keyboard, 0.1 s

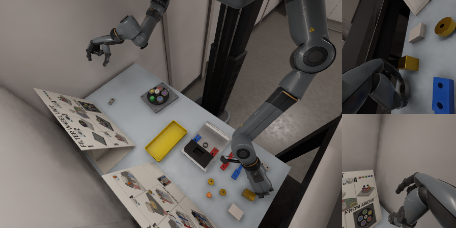R -374 485 606, -43 82 -37, -89 -33 30, 31, tips 17 14 124, 26 79 125, 6 44 75, -13 40 67. L 321 741 93, 50 86 0, -17 10 98, 19, tips 16 -21 123, 26 -70 125, 6 -44 74, -13 -40 65. Camera 1643, -6 85 52, 100 6 0

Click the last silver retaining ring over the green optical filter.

R> x1 L> r2 x16 middle 0 0 -1 ring 0 -1 -1
